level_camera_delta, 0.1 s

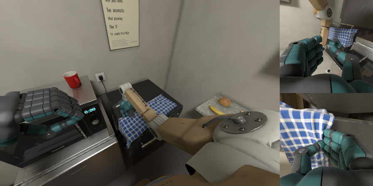R -97 656 525, -1 100 1, -61 -1 80, 0, tips 0 -18 177, 43 2 182, 14 2 182, -14 2 182, -43 2 182. L -235 265 205, 69 51 51, -38 86 -35, 26, tips 0 27 180, 43 -24 183, 14 -24 183, -14 -24 183, -43 -24 183. Head -31 39. Camera 690, 0 63 77, 100 0 0

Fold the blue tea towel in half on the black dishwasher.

R497495508500500500500t500512495i500495498m500495498r500495498l500495498 L500500500500500500501t500500500m500499500r500500500 E500500
